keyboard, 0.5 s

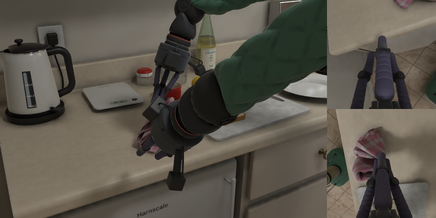R -24 331 832, -36 91 -19, -81 -19 56, 5. L -32 342 606, -43 67 60, 81 0 58, 32. Camera 443, -1 39 92, 100 2 0

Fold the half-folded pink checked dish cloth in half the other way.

R> a24 f53 w48 x3
